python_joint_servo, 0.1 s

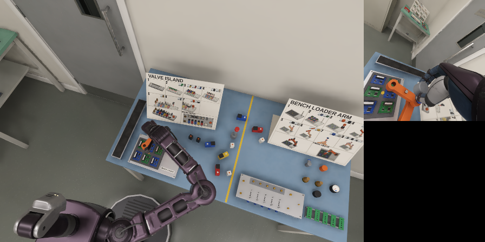R joints 86 52 -76 113 89 -61 -1, 483 -92 1080, 6 1 -100, 50 87 4, 20, tips 12 21 104, 19 54 105, 5 53 105, -8 36 47, -18 35 43. Torso joints 702. Base. Camera 170 -375 2076, 38 14 -91, 28 -96 -3
arm.servo_j([1.497, 0.914, -1.326, 1.964, 1.554, -1.073, -0.009])
arm.gripper.move(0.020)
arm.move_thumb(0.012, 0.021, 0.104)
arm.move_index(0.019, 0.054, 0.105)
arm.move_middle(0.005, 0.053, 0.105)
arm.move_ring(-0.008, 0.036, 0.047)
arm.move_little(-0.018, 0.035, 0.043)
torso.move(0.702)
base.move(0.000, 0.000, 0.000)

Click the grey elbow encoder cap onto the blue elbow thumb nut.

arm.servo_j([1.484, 0.891, -1.328, 1.900, 1.561, -1.065, -0.058])
arm.gripper.move(0.005)
arm.move_thumb(0.014, 0.048, 0.094)
arm.move_index(0.018, 0.041, 0.100)
arm.move_middle(0.005, 0.039, 0.098)
arm.move_ring(-0.008, 0.035, 0.047)
arm.move_little(-0.018, 0.034, 0.043)
